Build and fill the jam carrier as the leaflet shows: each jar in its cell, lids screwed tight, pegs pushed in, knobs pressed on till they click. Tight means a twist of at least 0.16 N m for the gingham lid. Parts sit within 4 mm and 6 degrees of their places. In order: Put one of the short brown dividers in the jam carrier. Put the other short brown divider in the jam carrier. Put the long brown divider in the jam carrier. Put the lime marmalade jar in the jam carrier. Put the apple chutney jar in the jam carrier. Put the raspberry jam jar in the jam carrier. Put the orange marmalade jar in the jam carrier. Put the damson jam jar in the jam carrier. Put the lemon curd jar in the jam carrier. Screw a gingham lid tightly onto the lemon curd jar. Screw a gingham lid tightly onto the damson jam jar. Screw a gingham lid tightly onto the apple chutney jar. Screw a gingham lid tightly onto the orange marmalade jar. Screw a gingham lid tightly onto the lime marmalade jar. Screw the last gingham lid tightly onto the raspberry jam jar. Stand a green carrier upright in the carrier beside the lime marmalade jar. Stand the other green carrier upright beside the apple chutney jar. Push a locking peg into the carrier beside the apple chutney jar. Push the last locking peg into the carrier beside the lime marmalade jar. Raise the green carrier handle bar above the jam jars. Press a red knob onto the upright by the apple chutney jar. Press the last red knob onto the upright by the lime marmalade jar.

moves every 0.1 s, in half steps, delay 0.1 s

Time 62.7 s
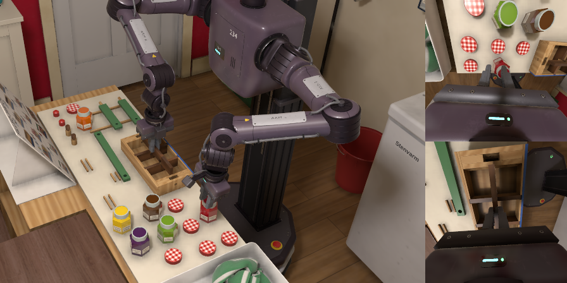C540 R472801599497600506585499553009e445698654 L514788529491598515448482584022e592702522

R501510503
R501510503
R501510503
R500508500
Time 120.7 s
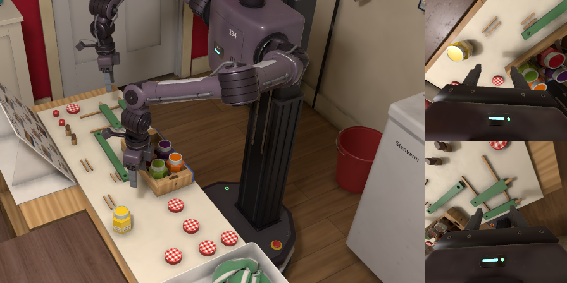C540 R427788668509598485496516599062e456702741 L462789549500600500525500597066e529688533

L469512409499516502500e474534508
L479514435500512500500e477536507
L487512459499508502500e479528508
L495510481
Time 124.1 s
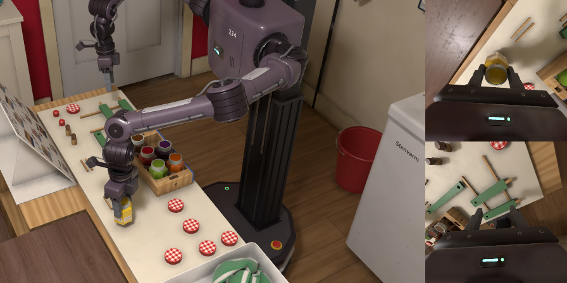C540 R427788668509598485496516599062e457702741 L455798532501600500537500593050e523701534

L524446599500486500500
L522452605500484500500e498474508
L521458607502484501500e489462519
L524464611503484499500e483462525
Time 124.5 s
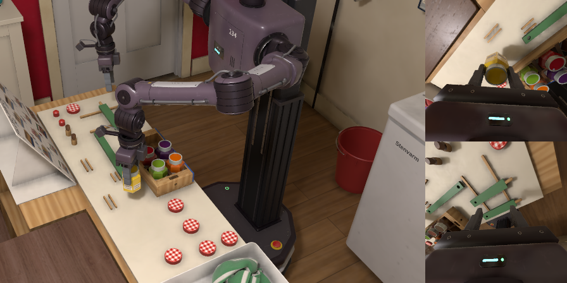C540 R428788668509598485496516599062e457703741 L459787555500600499527501596050e526694533

L525468612501484498500e478466529
L525472612500484500500e471478532
L525476612500484500500e469472540
L525484612501484498500e463478545
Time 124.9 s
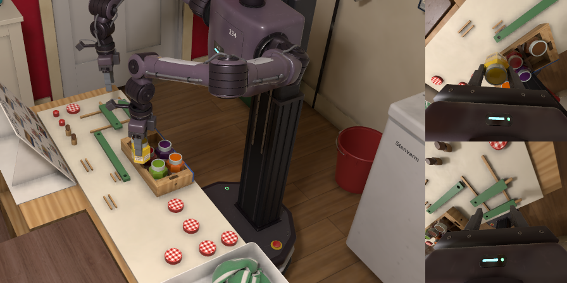C540 R427788668509598485496516599062e457703741 L464780579500600500514500599050e522687539

L525492612503484499500e460492546
L525504612502484501500e456508546
L523516603500484500500
L518532581500488500500
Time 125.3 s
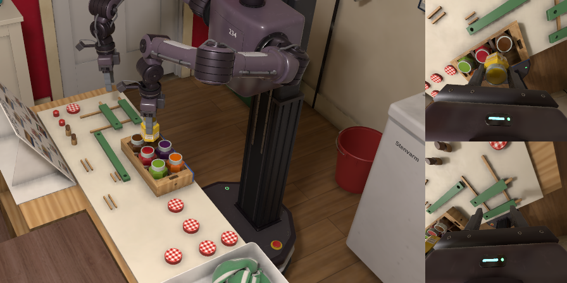C540 R427788668509598485496516599062e456702741 L469780604501600500502500600050e514684549

L513544555502492501500
L508544529502496501500
L505536508
L504522498
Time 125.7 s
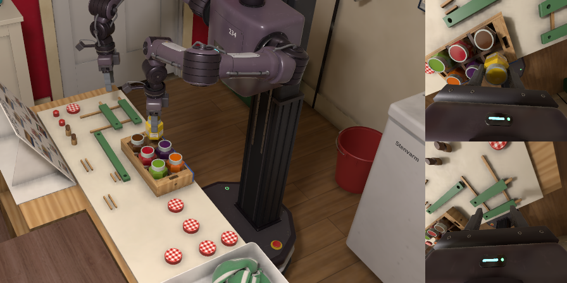C540 R427788668509598485496516599062e456702741 L471790615501600500497500600050e506691556

L503510499
hold
hold
hold
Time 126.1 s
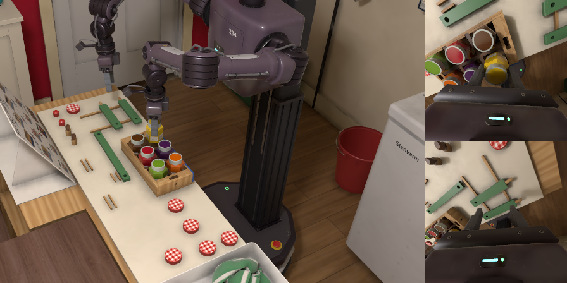C540 R427788668509598485496516599062e456702741 L471792615500600500497500600050e505693557

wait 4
L503500499
L504504500
L504510500
L503514499
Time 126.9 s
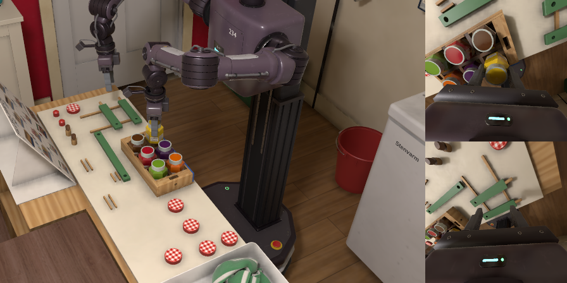C540 R427788668509598485496516599062e456702741 L471794615501600500497500600050e505694557

L503520499
L503524499501498503500
L503526499
L503526499500500500500
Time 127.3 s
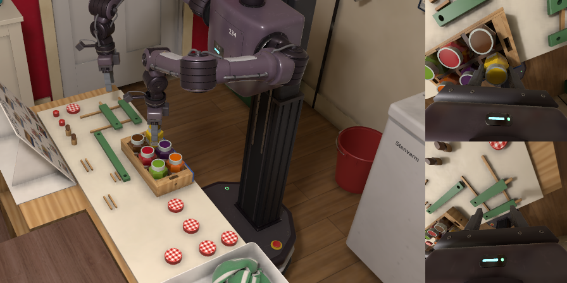C540 R427788668509598485496516599062e456702741 L471798615500600500496500600050e505696557

L503520499
L503512499
L503508499
L503504499
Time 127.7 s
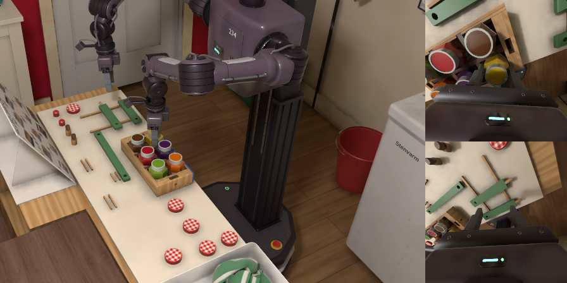C540 R427788668509598485496516599062e456702741 L471803615500600500496500600050e504699558

hold
hold
L503500499500500500514
L503500499500500500511
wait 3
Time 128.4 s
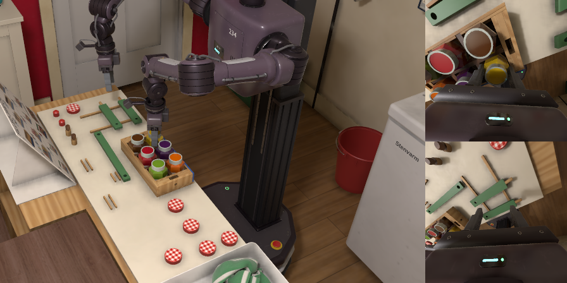C540 R427788668509598485496516599062e456702741 L471803615500600500496500600059e504700558

hold
hold
hold
R488494500501486503506 L503476499
R472492499500468507500 L503456499
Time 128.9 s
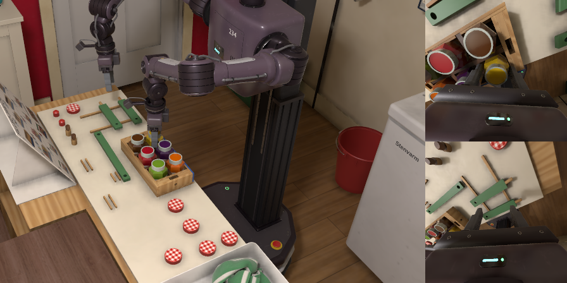C540 R427788668509598485496516599062e456702741 L471804615500600500496500600061e504700558

R447506498503444511500 L504452493
R426522499505422515500e459472444 L509456485502500501500
R412536498504406516506e455482432 L521464459e532474459
R406542496507400516496e455498428 L536470430503500502500e553472436
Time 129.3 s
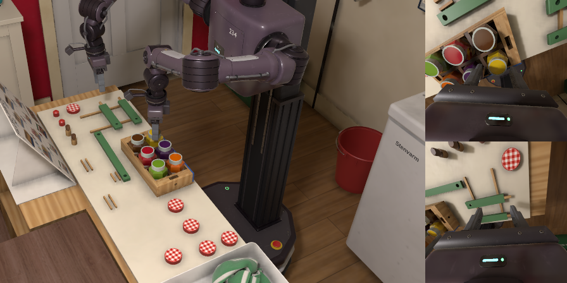C540 R416790668507599490456512589068e450699733 L472794613500600501496499600061e506694555

R415548497508406514500e458514427 L548474410505500503500e576478418
R427546497507418511500e467522435 L555478398505500503500e594484412
R449538499505442508507e475524452 L556482393505500503500e606492419
R470530503502466504500 L557486392505500503500e617496428
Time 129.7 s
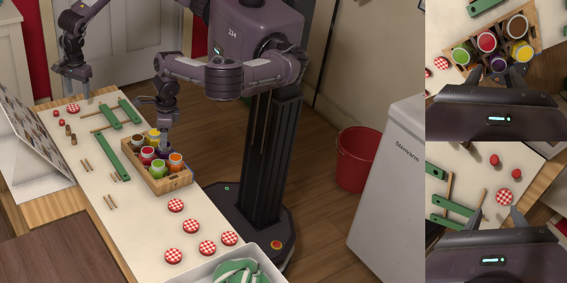C540 R395802667501600499406502534064e441701717 L483788592497600505496495600061e530689533

R485518502501482503500 L557490392505500503500
R497510501 L557490392505500503500
R503504499 L558492390503500502500
L558494390503500502500
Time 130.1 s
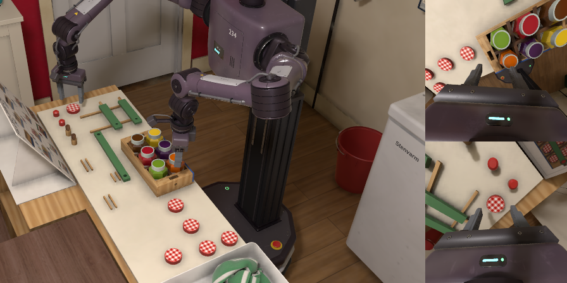C540 R392806668501600500403501522064e440703715 L493786570495599508497491600061e552690523

L555496391505500503500
L555498391505500503500e607528502
L553502399503500502500
L546506409503500502500
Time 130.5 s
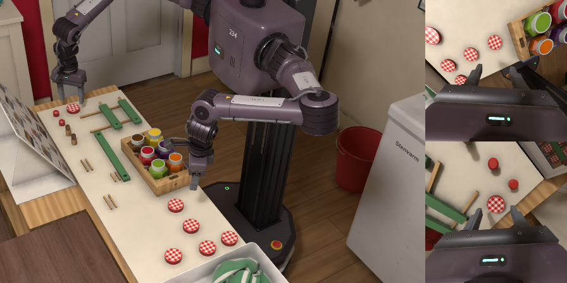C540 R392806667500600500403500523064e440703714 L506785546492599513497487599061e580696520

L536508430
L524508454500500500500
L513508475
L507506493
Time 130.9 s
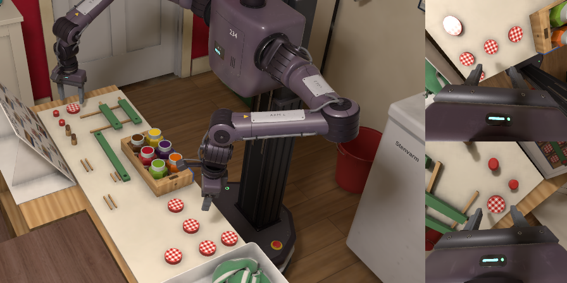C540 R392806667500600500403500523064e440703714 L513787530491598515497485599061e592702522

L503502499
hold
hold
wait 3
R502518504502498501500
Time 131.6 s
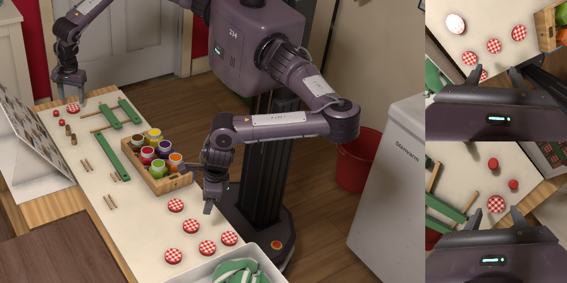C540 R392806667500600500403500523064e440703714 L514788529491599515497485599061e592702522

R502536504
R503540502
R502532501
R502520501
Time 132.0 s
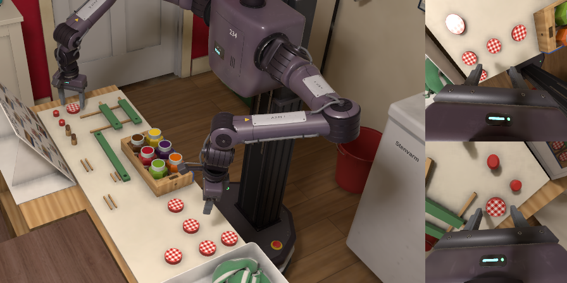C540 R392812668500600501402500522064e439705713 L514788529491599514497485599061e592702522

R502510501
hold
R502500501
R502500501500500500460
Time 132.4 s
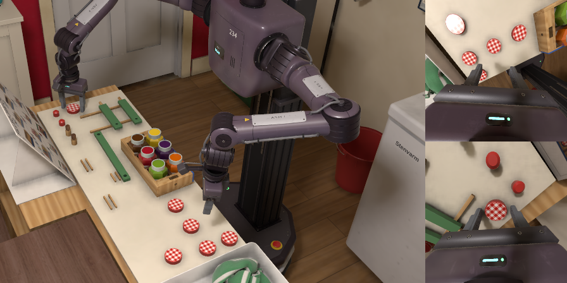C540 R392815668500600500402500522064e439707712 L514788529491599514497485599061e592702522

R502500501500500500460
R502498501500500500460
hold
hold
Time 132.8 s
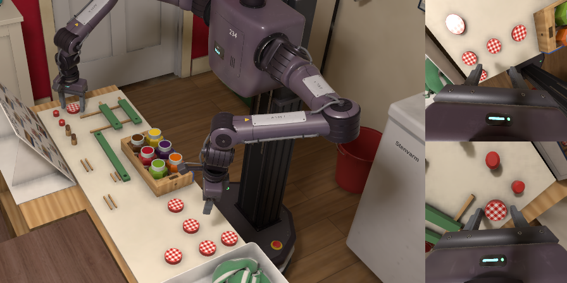C540 R392815668500600501402500522064e439707712 L514788529491599515497485599061e592702522

R502498501500500500460
R502498501500500500490
R502498501499500502490
R502500501499500502490
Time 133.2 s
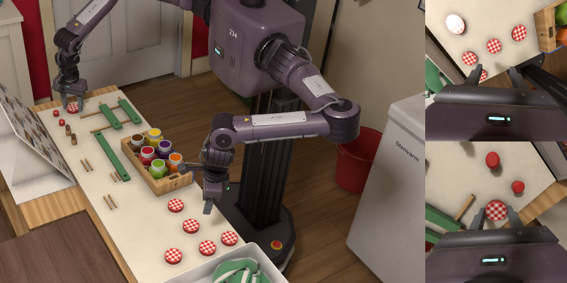C540 R392815668500600501402500522049e439707712 L514788529491599515497485599061e592702522

R502500501500500500500
hold
hold
hold
hold
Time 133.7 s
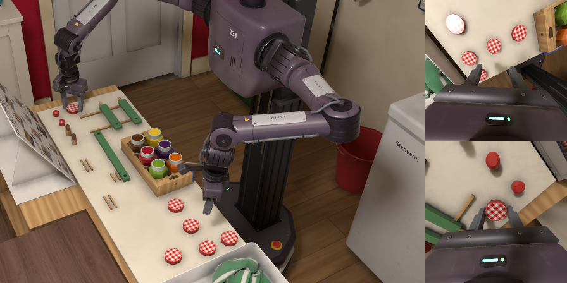C540 R392815668500600500402500522049e439707712 L514788529491599515497485599061e592702522

hold
hold
R501500503
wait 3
R507488500500496500500
R517474492500490500500
R538464476500476500500
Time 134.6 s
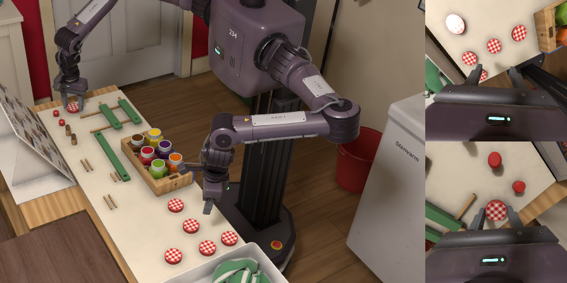C540 R393814667500600500402500520049e439707712 L514788529491599515497485599061e592702522

R558462463500462500500
R578460449500450500500
R589460442500442500500
R593464440500440500500
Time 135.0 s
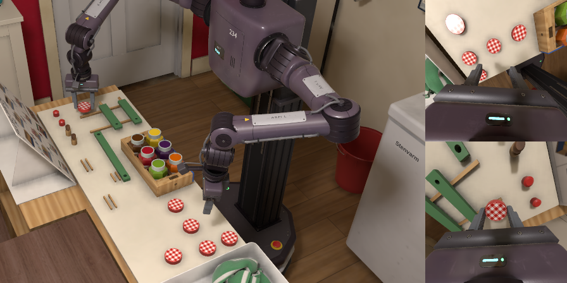C540 R407806658499600500401499488049e440702715 L514788529491599514497485599061e592702522

R594466438499440497500e494472471
R594466438501438498500e492472460
R594468438500438500500e491478457
R596470439498438499500e492478448
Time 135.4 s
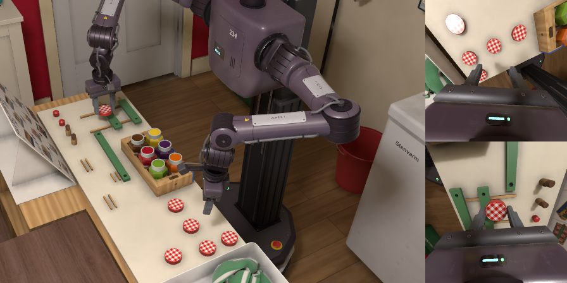C540 R428798644499600500418499443049e439696710 L514788529491599515497485599061e592702522

R597470437499438497500
R597470437501438498500
R594472438500438500500
R594474438500438500500
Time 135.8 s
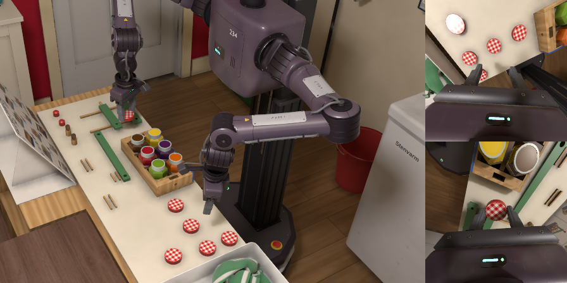C540 R449792630499600500454500411049e438691697 L514788529491599515497485599061e592702522

R592478441498440499500
R580484450498448499500
R562492463500460500500 L501498503
R537504478500476500500
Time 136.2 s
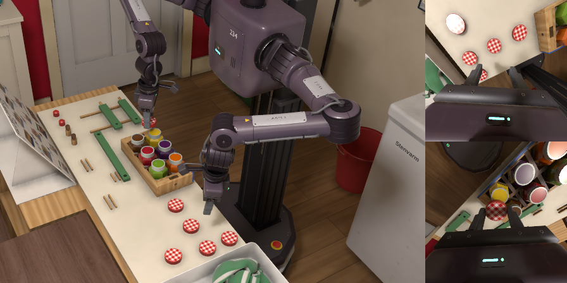C540 R467788617499600500495500400049e439687680 L514788529491599515497485599061e592702522

R517514492498488499500
R505516499
R502510501
R501504503
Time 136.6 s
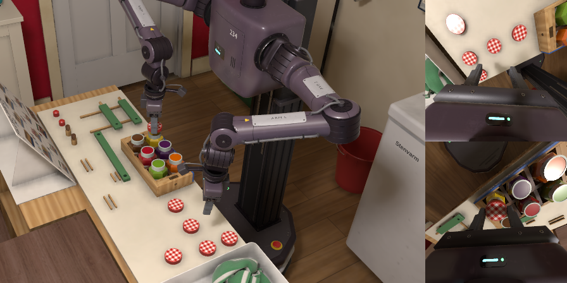C540 R471790615499600500503500400049e440688674 L514788529491599515497485599061e592702522

hold
hold
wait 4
R500498504
hold
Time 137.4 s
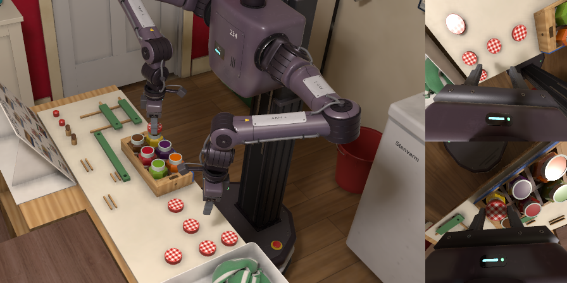C540 R471791615499600500503500400049e440689674 L514788529491599515497485599061e592702522

hold
hold
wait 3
R502506501
R500512500
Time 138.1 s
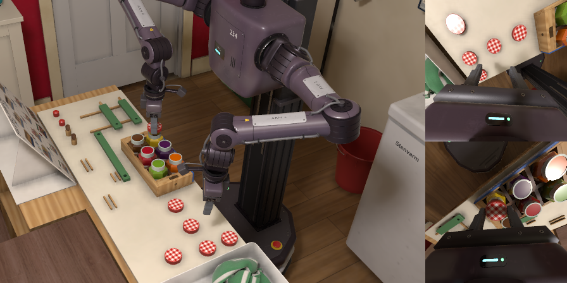C540 R471791615499600500503500400049e440689674 L514788529491599515497485599061e592702522

R500516500502500501500
R501518503
R501516503500500500500
R501510503
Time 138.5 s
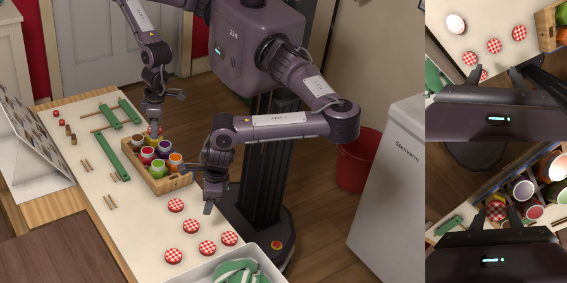C540 R471794615499600501503501400049e439691672 L514788529491599515497485599061e592702522

R501506503
R501504503500504500500
R501502503500528500500e500504496
R501502503500556500500
